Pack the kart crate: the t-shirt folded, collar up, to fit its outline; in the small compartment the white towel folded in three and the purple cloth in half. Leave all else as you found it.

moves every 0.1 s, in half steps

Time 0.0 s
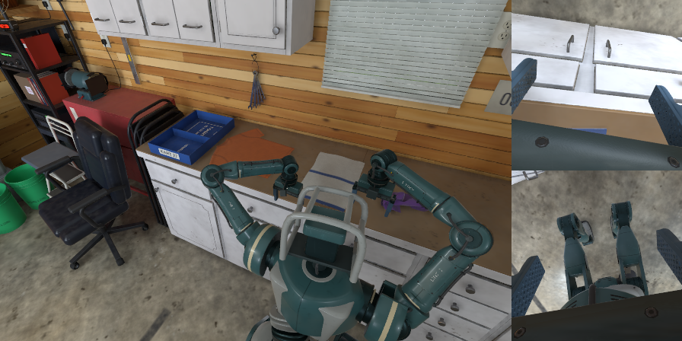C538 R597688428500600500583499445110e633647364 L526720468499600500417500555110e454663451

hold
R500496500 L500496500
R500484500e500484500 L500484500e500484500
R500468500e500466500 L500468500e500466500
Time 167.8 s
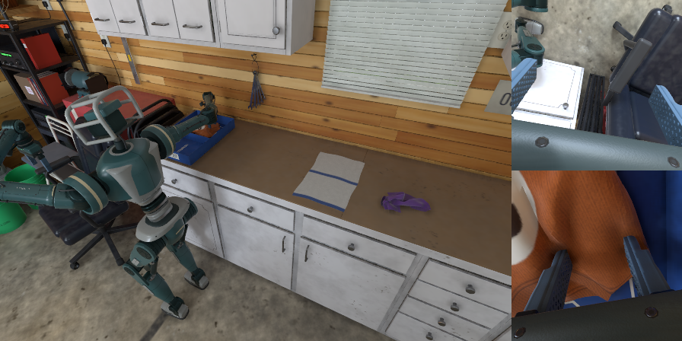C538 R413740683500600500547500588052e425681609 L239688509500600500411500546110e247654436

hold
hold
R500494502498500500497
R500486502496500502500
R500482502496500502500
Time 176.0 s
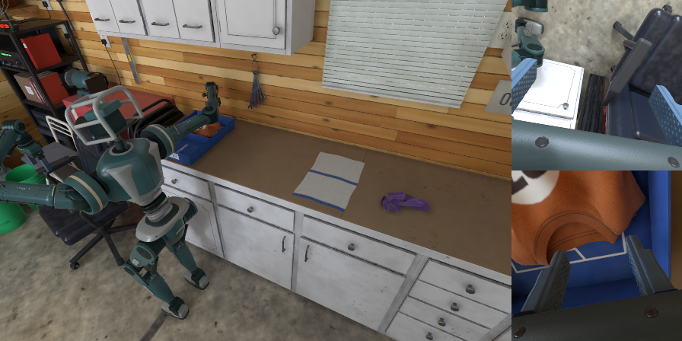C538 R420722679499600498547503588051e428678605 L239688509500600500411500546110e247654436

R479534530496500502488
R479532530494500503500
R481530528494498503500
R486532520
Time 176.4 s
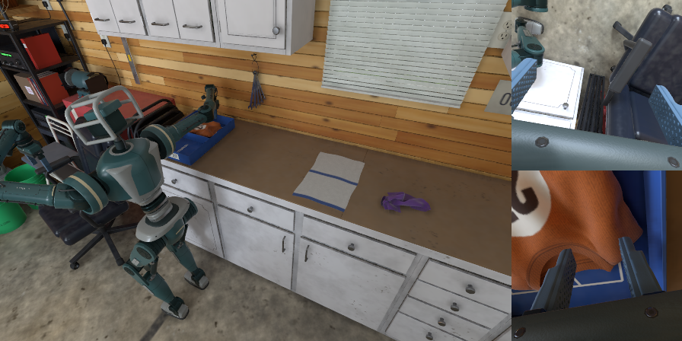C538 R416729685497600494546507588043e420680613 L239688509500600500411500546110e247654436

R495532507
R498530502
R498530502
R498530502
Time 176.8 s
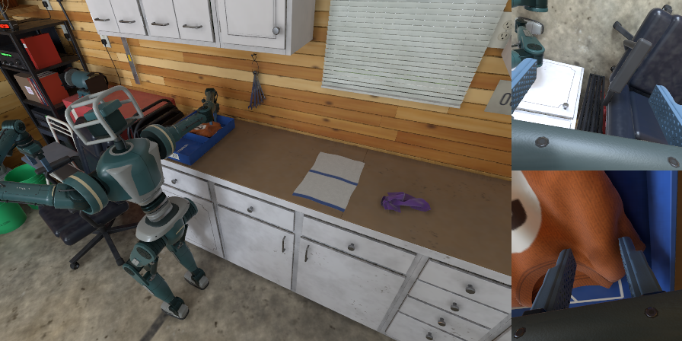C538 R415736686497600494546507588043e419681614 L239688509500600500411500546110e247654436

R500528502
R500518502
hold
hold
hold
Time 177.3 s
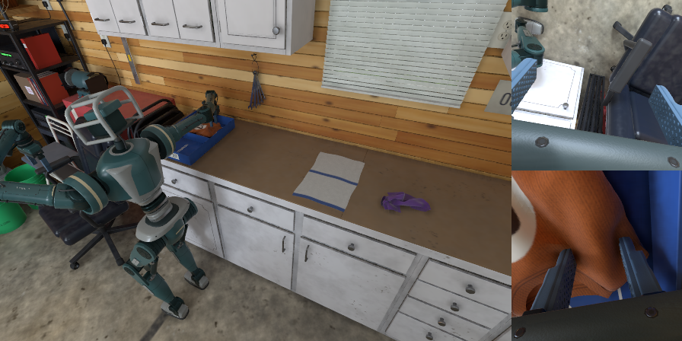C538 R415739686497600494546507588043e419682615 L239688509500600500411500546110e247654436

hold
R500502500
R500504500
R500504500
R500504500
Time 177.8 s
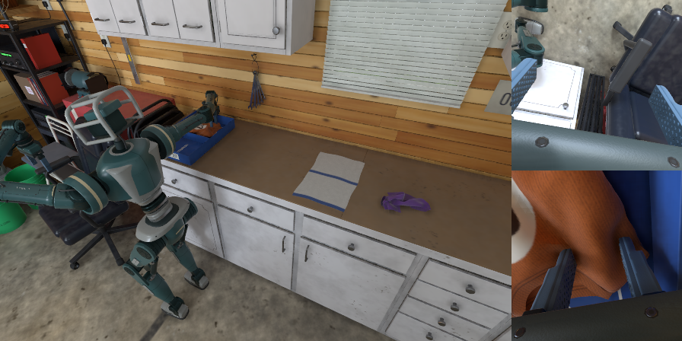C538 R415740686497600494546507588043e419682615 L239688508500600500411500546110e247654436

R500504500
R500504500
R500504500
R500504500500502500493
hold
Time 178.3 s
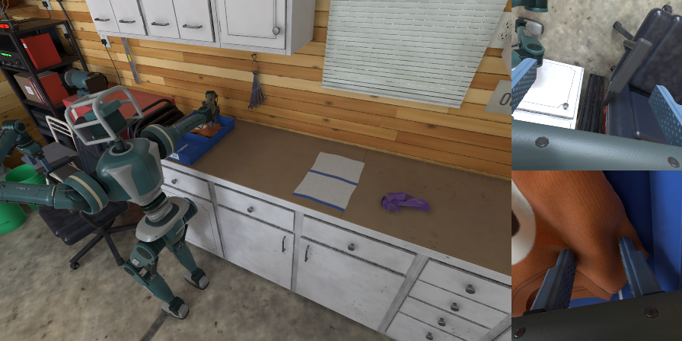C538 R415740686497600494547507588043e419682614 L239688508500600500411500546110e247654436

R500504500
R500506500500500500504
hold
hold
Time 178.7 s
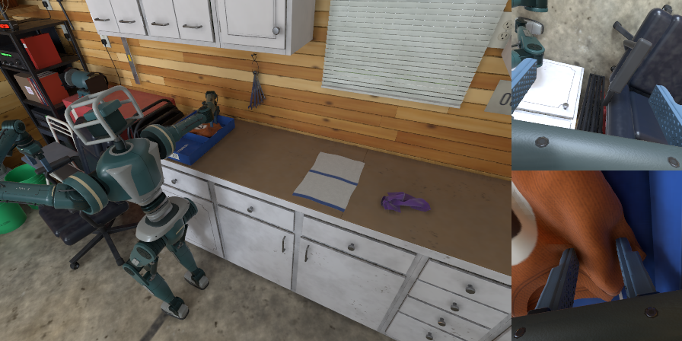C538 R415740686497600495547506588038e419682614 L239688508500600500411500546110e247654436

R500504500498500500504
hold
R500506498
hold
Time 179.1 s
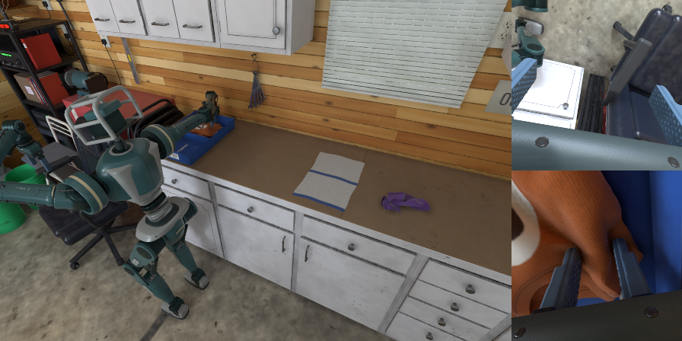C538 R415741686497600495547506588032e419682614 L239688508500600500411500546110e247654436

R500504500500498500492
R500506500
R500506500498500500495
hold
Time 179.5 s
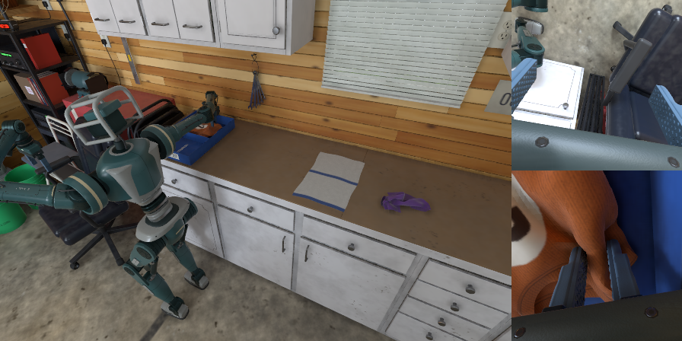C538 R415741686497600494547507588021e419682614 L239688508500600500411500546110e247654436

R500506500498500500490
R500506500500500500490
R500506500500500500493
R500506500500500500493
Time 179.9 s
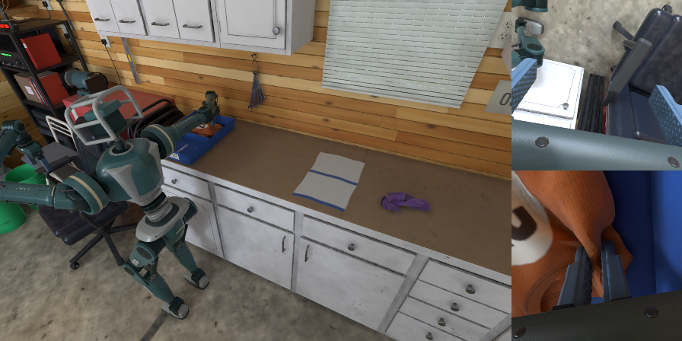C538 R415740686497600494547507588011e419682614 L239688508500600500411500546110e247654436

R500506500500500500495
R500506500498500500495
R500506502498500498495
hold
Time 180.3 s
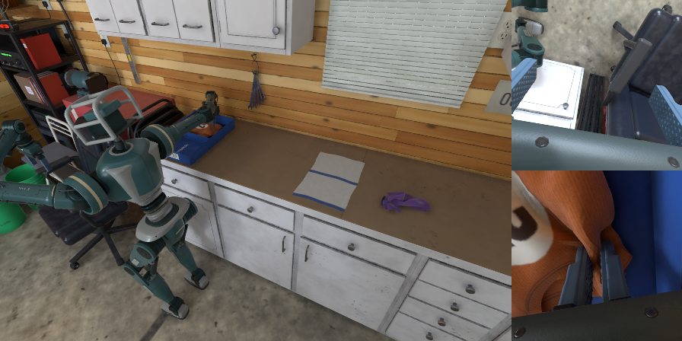C538 R415740686497600494547507588010e419682614 L239688508500600500411500546110e247654436

R500506500500500500500
hold
hold
R500496500496500500500
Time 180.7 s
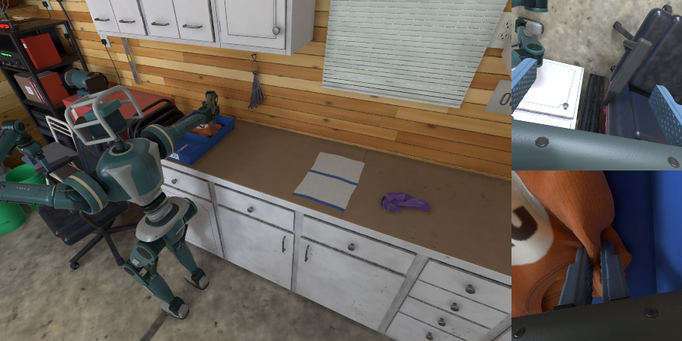C538 R415740686496600494547507588010e419682614 L239688508500600500411500546110e247654436

R498488498492500503500
R498484496492500505500
R498482496492500505500
R498480496492500503500
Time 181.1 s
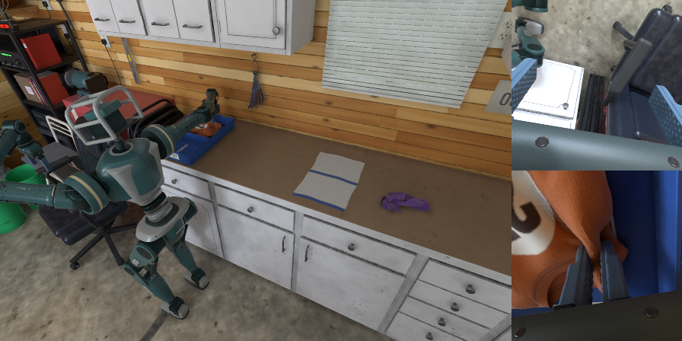C538 R415737685493599488547514587010e417682616 L239688508500600500411500546110e247654436

R498480496490500503500
R500480496490500505500
R497482494492500505500
R498490496
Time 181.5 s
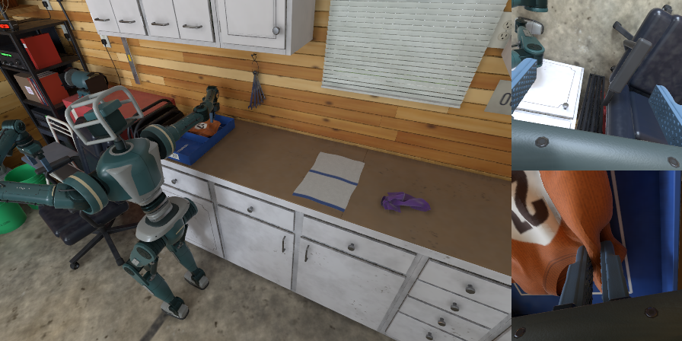C538 R414732684491598482546520586010e413682619 L239688509500600500411500546110e247654436

R500498498498500500500
R500500500
hold
hold
hold
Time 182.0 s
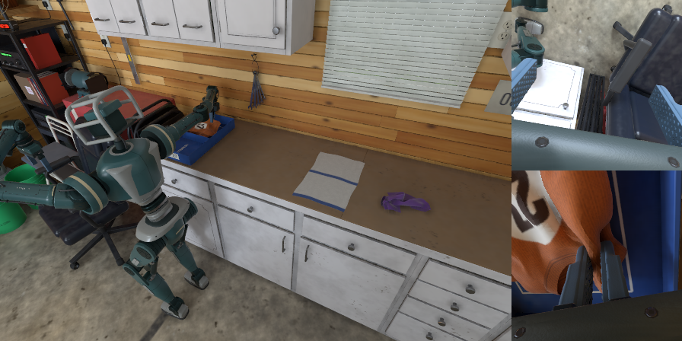C538 R414732684491598482546520586010e412682619 L239688509500600500411500546110e247654436

R498494496
R495486490498500502500
R495484488
R495484488498498502500
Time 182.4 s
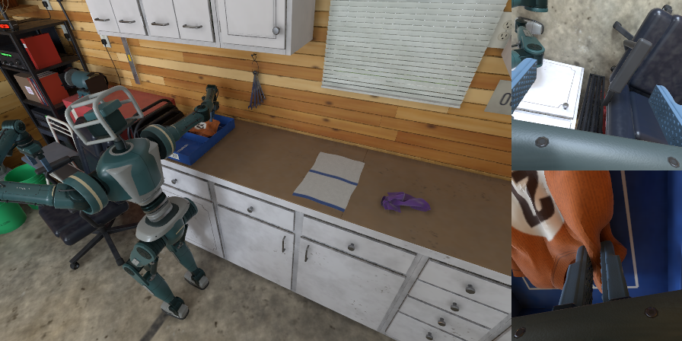C538 R413730682490598481546521586010e414682618 L239688508500600500411500546110e247654436

R495484490
R493486489496500502500
R490494483492500503500
R486500479490500505500
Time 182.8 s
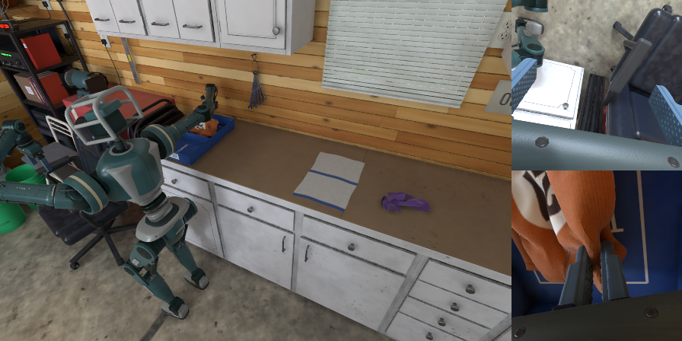C538 R411728679488597478545525586010e416681617 L239688509500600500411500546110e247654436

R486504477488500505500
R488506479490500505500
R493512487494500505500
R497518494
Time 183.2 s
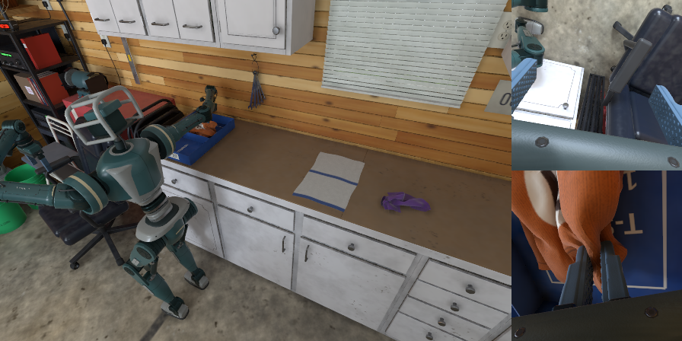C538 R409730676485595473544531584010e417681616 L239688509500600500411500546110e247654436

R498520500
R498518502
R500512500
R500504500
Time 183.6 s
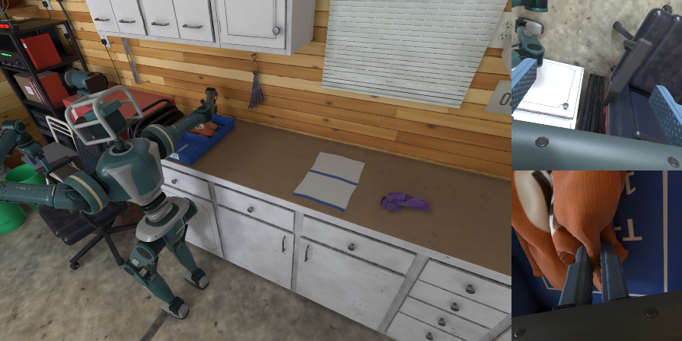C538 R409733676485595473544531584010e417682616 L239688509500600500411500546110e247654436

hold
hold
hold
R495498492490500505500
R492496485481500508500
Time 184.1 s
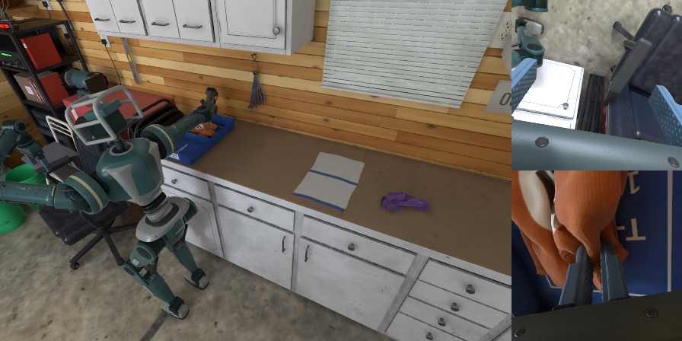C538 R409732675483593468544536583010e416682617 L239688508500600500411500546110e247654436

R490496483477500510500
R490498483477500510500
R495504488
R500510496496500502500
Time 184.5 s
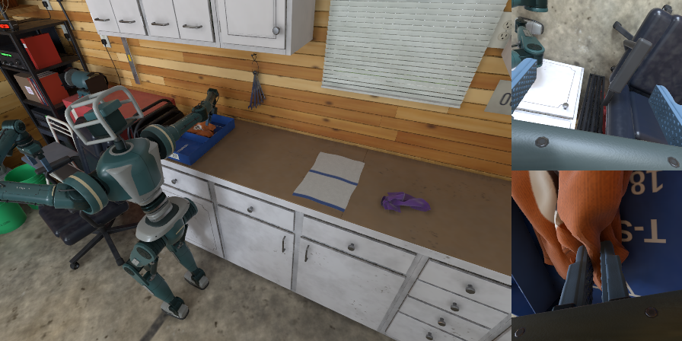C538 R407733672478588457541548577009e410683621 L239688509500600500411500546110e247654436

R502514500
R500514500
R500514500
R500514502
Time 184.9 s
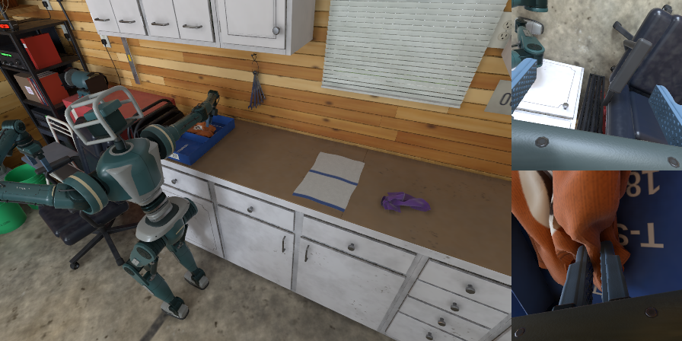C538 R407736672477588457541548577009e410684621 L239688508500600500411500546110e247654436

R503512508504500498500
R505508514508500495500
R510506515510500495500
R510506517510500495500
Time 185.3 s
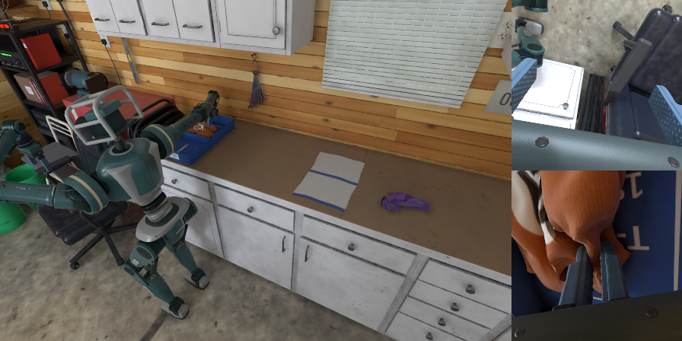C538 R409737675480590462543543580009e409684621 L239688508500600500411500546110e247654436

R508506517510500495500
R508506517510500495500
hold
hold
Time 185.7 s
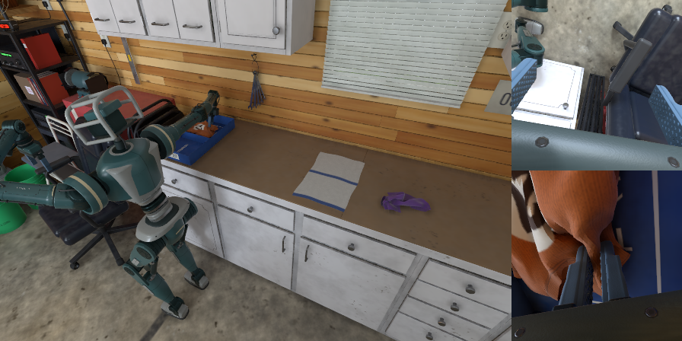C538 R410738677482593467544537582009e409684622 L239688509500600500411500546110e247654436

hold
R505502506510500495500
R507504511517500490500
R509504513519500490500
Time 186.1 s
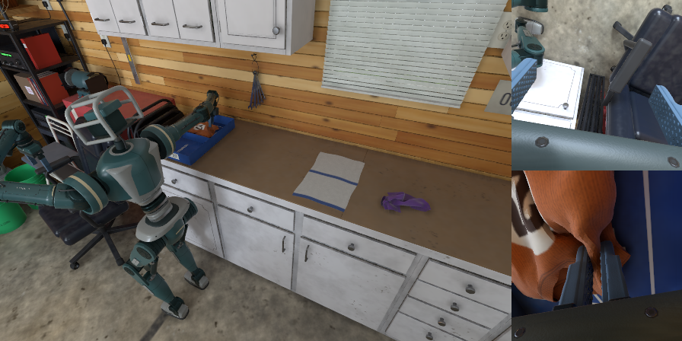C538 R411739679487596474545529584009e413683619 L239688508500600500411500546110e247654436

R507504513519500490510e530484477
R505502510514500495500
hold
R500500502500500500497
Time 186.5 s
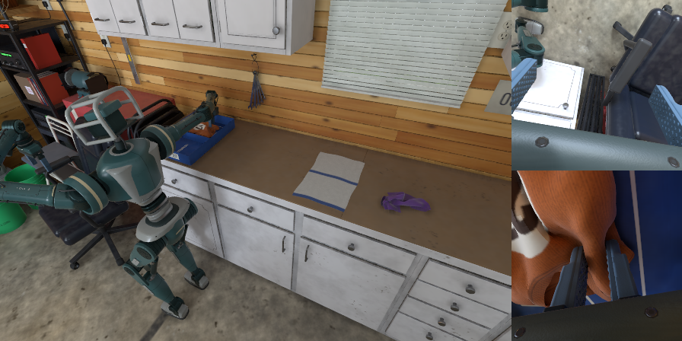C538 R412739680490598482546521586019e417681616 L239688508500600500411500546110e247654436

hold
R500500500
R500496500502500500504
R502480502504500498500
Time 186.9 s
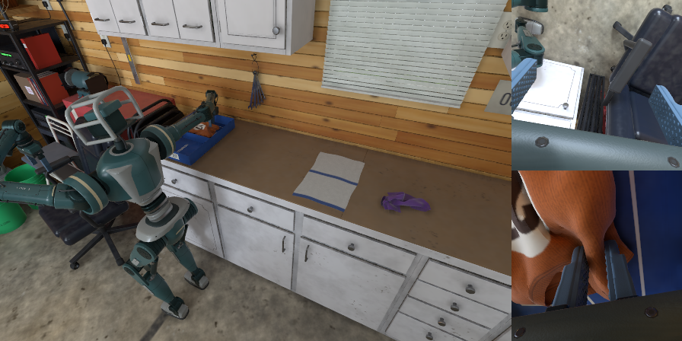C538 R412738681491598482546520587021e417680616 L239688509500600500411500546110e247654436

R504466502506500497505
R504458502508500495500
R506456501508500495511
R509460493506500497500
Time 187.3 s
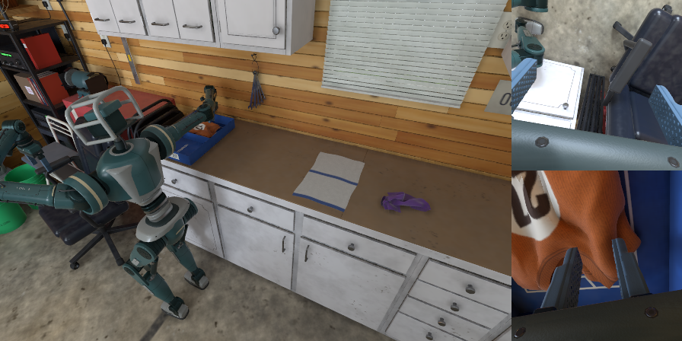C538 R413729681494599487546514588033e420678614 L239688509500600500411500546110e247654436

R512464483506500497513
R514464478
R514464478504500498513
R514466478504500498500
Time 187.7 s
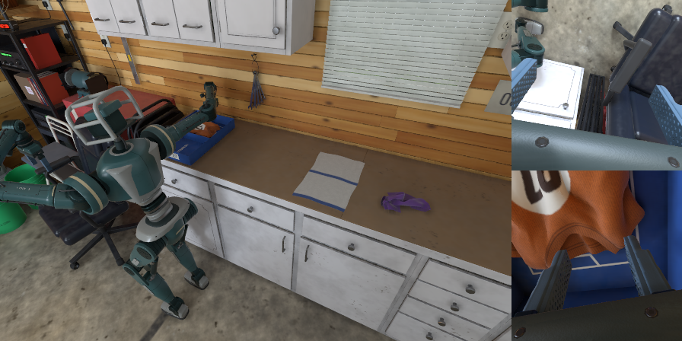C538 R416721676496600491547510588055e425675608 L239688509500600500411500546110e247654436

R516466476504500500513
R516464478504500500500
R514464478504500498513
R514464478504500498500e515476474
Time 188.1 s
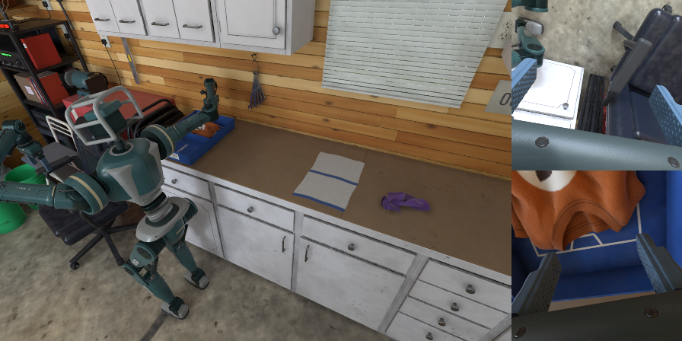C538 R419713672497600494547506588077e430673602 L239688509500600500411500546110e247654436

R516464478504500498514e513468473
R516464478e511472471
R514466478504500498514e510472477
R514466478e511478471
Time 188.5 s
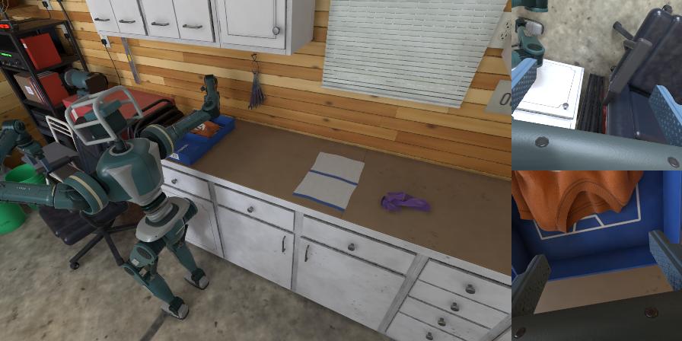C538 R423706667499600497547503588099e432666596 L239688509500600500411500546110e247654436

R514464478504500498513e510482475
R514464478504500498500e507474473
R514468480e503466472
R509480487502500500500
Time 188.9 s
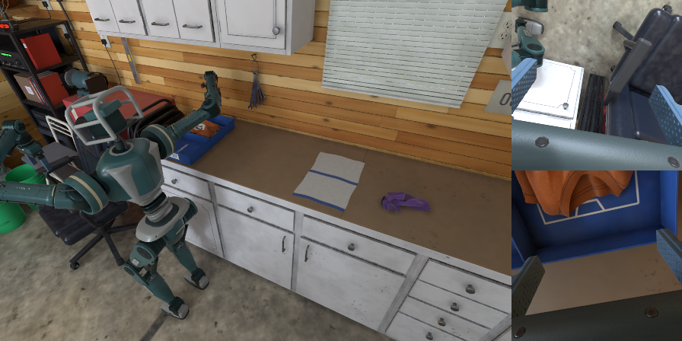C538 R426698662500600500547500588110e434660591 L239688508500600500411500546110e247654436

hold
R500500500
hold
R494498499
R470496497
